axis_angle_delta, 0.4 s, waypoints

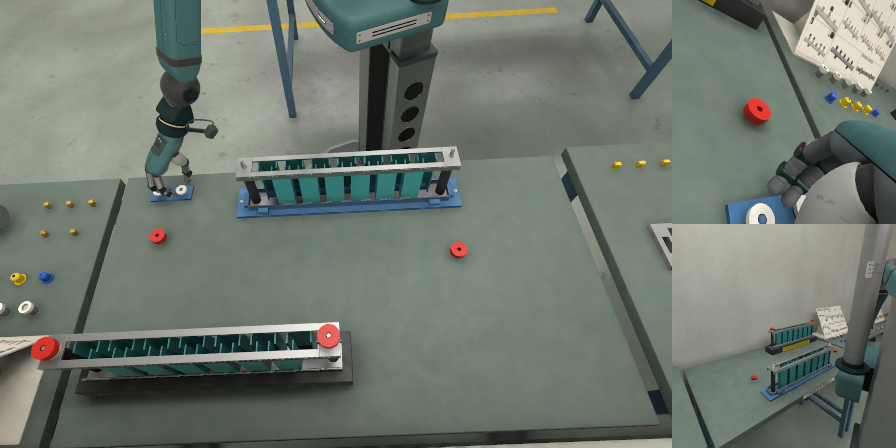R 593 242 40, 0 0 -100, 92 39 0, 33, tips 15 23 125, 24 71 126, 6 71 126. Base. Camera 420 900 773, -16 -48 -86, -93 38 -4

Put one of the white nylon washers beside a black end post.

position: 0.0 -0.1 -1.5; rotation: 0.24 -0.96 -0.11 0.1; gripper: 3.3; thumb: 0.0 0.0 0.0; middle: 0.0 0.0 0.0
base: 0.0 0.0 0.0
